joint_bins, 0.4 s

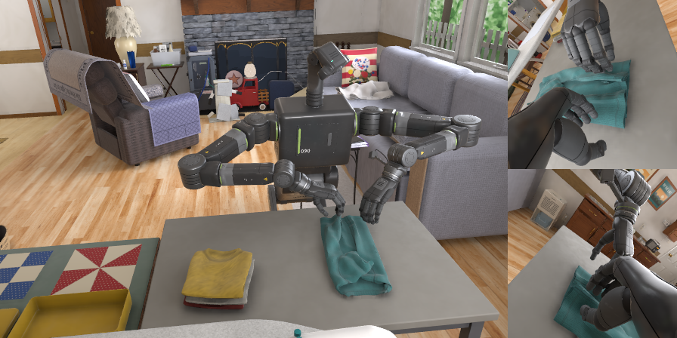R joints 84 48 -82 127 89 -39 -12, 370 -4 851, 3 31 -95, 8 95 31, 24, tips 15 28 124, 21 67 125, 4 66 126, -12 67 122, -28 69 109. L joints 101 61 -96 131 80 -50 13, 395 127 838, 0 1 -100, -50 87 1, 36, tips 15 -21 124, 21 -73 125, 4 -72 125, -12 -73 122, -28 -75 109. Torso joints 183. Base. Camera 1477 -327 1547, -90 6 -42, 8 100 -4

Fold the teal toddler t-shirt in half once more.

130 132 126 138 100 125 166 109 128 121 128 128 135 128 128 135 128 128 135 128 128 135 128 127 128 128 131 121 129 138 108 128 130 128 128 126 128 128 126 128 128 126 128 128 126 128 128 128 128 128
